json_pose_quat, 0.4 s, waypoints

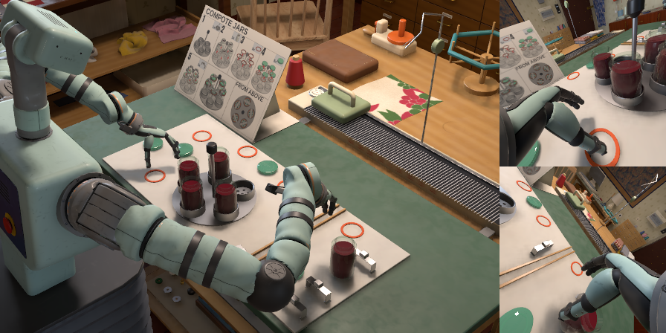R 536 -282 135, 0 1 -100, 97 24 0, 74, tips 13 -4 105, 18 82 105, 3 83 105. L 449 244 55, -7 -41 -91, -98 17 0, 74, tips 13 4 105, 18 -83 106, 3 -83 105. Base. Camera -345 -1130 1195, 50 63 -60, 77 -63 -1
{"right": {"position": [0.536, -0.282, 0.135], "rotation": [0.003, -0.615, -0.789, -0.001], "gripper": 0.074, "thumb": [0.013, -0.004, 0.105], "index": [0.018, 0.082, 0.105], "middle": [0.003, 0.083, 0.105]}, "left": {"position": [0.449, 0.244, 0.055], "rotation": [0.165, 0.627, -0.748, 0.138], "gripper": 0.074, "thumb": [0.013, 0.004, 0.105], "index": [0.018, -0.083, 0.106], "middle": [0.003, -0.083, 0.105]}, "base": [0.000, 0.000, 0.000]}

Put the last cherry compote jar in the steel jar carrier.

{"right": {"position": [0.553, -0.352, 0.134], "rotation": [0.001, -0.608, -0.794, -0.001], "index": [0.018, 0.083, 0.105], "middle": [0.003, 0.084, 0.105]}, "left": {"gripper": 0.073, "thumb": [0.012, 0.004, 0.105], "index": [0.018, -0.082, 0.106]}}
